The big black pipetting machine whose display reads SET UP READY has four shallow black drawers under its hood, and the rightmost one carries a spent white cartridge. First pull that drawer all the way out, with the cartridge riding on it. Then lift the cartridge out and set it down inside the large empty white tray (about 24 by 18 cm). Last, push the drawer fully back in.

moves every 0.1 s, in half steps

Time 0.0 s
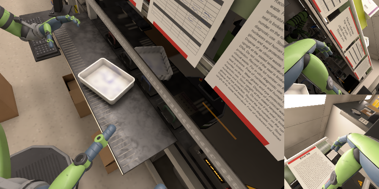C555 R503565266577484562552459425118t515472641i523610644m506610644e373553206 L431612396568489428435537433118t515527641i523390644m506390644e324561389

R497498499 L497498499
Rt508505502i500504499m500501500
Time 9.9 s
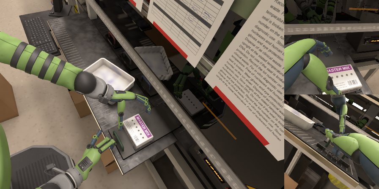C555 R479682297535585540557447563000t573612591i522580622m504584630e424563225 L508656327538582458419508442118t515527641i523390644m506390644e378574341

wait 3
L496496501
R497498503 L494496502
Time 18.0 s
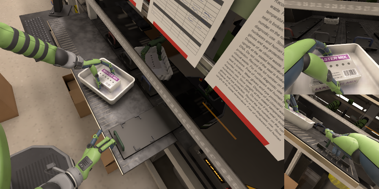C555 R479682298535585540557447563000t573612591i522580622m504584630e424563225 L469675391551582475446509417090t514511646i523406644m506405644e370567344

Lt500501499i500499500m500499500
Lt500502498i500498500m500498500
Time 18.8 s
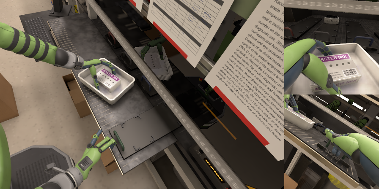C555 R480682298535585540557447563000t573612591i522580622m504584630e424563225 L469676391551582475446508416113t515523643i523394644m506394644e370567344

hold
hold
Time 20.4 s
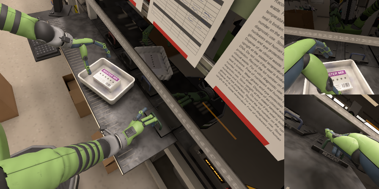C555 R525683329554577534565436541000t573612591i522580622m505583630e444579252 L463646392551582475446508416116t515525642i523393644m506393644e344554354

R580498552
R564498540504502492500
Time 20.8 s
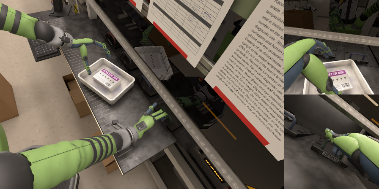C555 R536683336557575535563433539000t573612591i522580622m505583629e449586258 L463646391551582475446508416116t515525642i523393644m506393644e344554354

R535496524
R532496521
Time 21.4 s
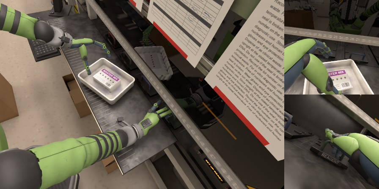C555 R541682339558573536562432538000t573612591i522580622m504578628e451589260 L463645391551582475446508416116t515525642i523393644m506393644e344554354

hold
Rm501510502
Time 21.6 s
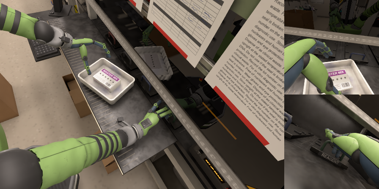C555 R541682339559573536562431538000t573612591i522580622m504578628e451589260 L463646391551582475446508416116t515525642i523393644m506393644e344554354

R506500504m501510503
R506500504m501511503
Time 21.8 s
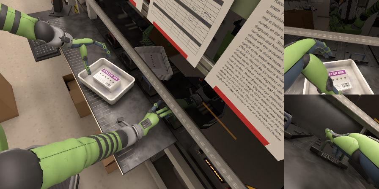C555 R541683339559572536562431538000t573612591i522580622m505579628e451590260 L463646391551582475446508416116t515525642i523393644m506393644e344554354

R495498497m500512503
R475496487m500513503
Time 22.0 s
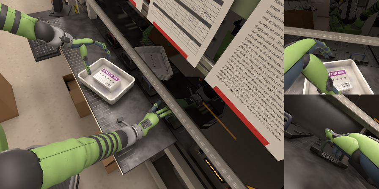C555 R541683338559572536562431538000t573612591i522580622m505580629e451590260 L463646391551582475446508416116t515525642i523393644m506393644e344554354

R448490470m500513503
R419476453
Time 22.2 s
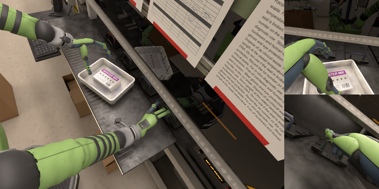C555 R537682336558573536562432539000t573612591i522580622m505591632e450588259 L464646392551582475446508416116t515525642i523393644m506393644e344554354

R401466440m500498499
R397454437m500493498
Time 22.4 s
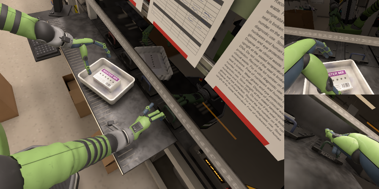C555 R531680333558574536563432539000t573612591i522580622m505591631e447582256 L463646392551582475446508416116t515525642i523393644m506393644e344554354

R411452445m500493498
R431458457m500496499
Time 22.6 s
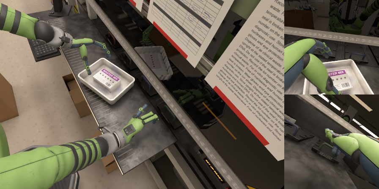C555 R522675327557574536563432539000t573612591i522580622m505585630e442577251 L463646391551582475446508416116t515525642i523393644m506393644e344554354

R453470471
Rm500499500
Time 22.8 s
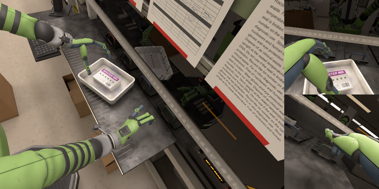C555 R518673325557574535563433539000t573612591i522580622m505584630e439573249 L463646391551582475446508416116t515525642i523393644m506393644e344554354

hold
R495496497
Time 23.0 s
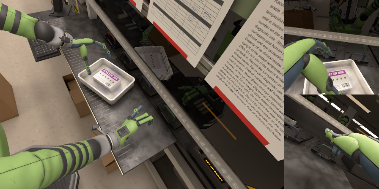C555 R518673324557574535563433539000t573612591i522580622m505584630e438572248 L463646391551582475446508416116t515525642i523393644m506393644e344554354

hold
hold
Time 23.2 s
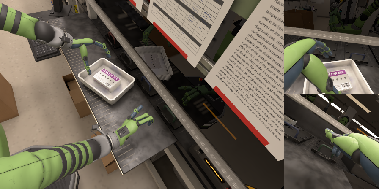C555 R518673324557574535563433539000t573612591i522580622m505584630e438572248 L463646391551582475446508416116t515525642i523393644m506393644e344554354

hold
hold
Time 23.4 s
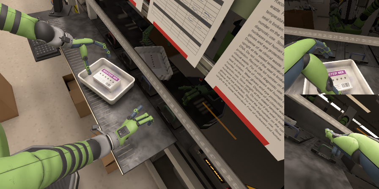C555 R518673324557574535563433539000t573612591i522580622m505584630e438572248 L463646391551582475446508416116t515525642i523393644m506393644e344554354

hold
hold
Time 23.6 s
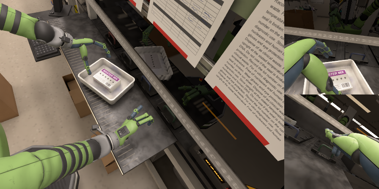C555 R518673324557574535563433539000t573612591i522580622m505584630e438572248 L463646391551582475446508416116t515525642i523393644m506393644e344554354

done
